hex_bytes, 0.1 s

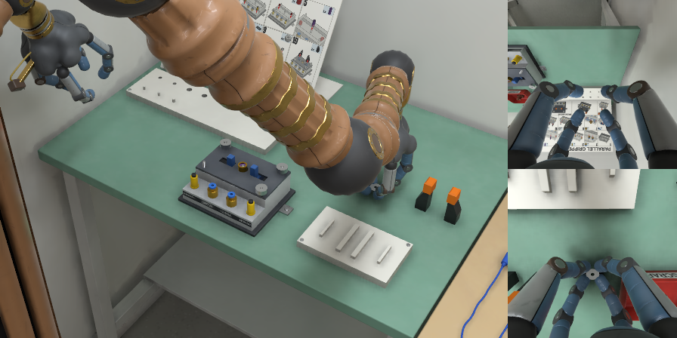R 256 1083 1183, 0 100 -1, -19 1 98, 19, tips 0 -18 178, 19 0 178, 0 20 178, -20 0 178. L -332 881 1279, 26 88 39, -94 33 -12, 50, tips 0 35 179, 35 0 179, 0 -35 179, -34 0 179. Base. Camera 1102, 0 66 75, 100 0 0

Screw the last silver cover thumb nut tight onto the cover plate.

800800800800800800FA6800800800800800800800800800800800800800800800800800800BFA800800800800800800800800800800800800800800800
